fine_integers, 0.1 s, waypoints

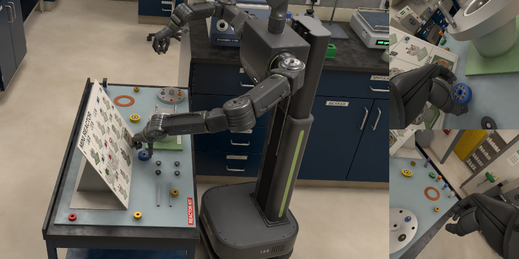R 411 -368 207, 1 -1 -100, 100 0 1, 14, tips 12 26 105, 19 52 106, 5 52 105, -8 34 56, -18 33 50. L 595 142 43, 0 0 -100, -43 90 0, 57, tips 13 -4 105, 20 -74 105, 5 -74 105, -8 -34 56, -18 -33 50. Base. Camera 903 1522 1146, -28 -77 -57, -95 29 8
41106,-36782,20716,22104,22197,-21,1365,1236,2589,10498,1948,5212,10551,545,5217,10522,-805,3415,5575,-1774,3292,5018,59456,14225,4261,6928,-30629,-28,5711,1295,-425,10469,1952,-7398,10538,524,-7392,10507,-830,-3365,5552,-1788,-3298,5027,0,0,0

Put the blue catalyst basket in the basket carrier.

41011,-36799,20792,22106,22198,-17,1421,1232,2481,10480,1963,5211,10575,555,5291,10570,-808,3418,5600,-1759,3294,5028,59301,14287,2890,6976,-30613,-3,5680,1301,-407,10467,1949,-7415,10537,519,-7317,10517,-813,-3370,5564,-1723,-3305,5030,0,0,0
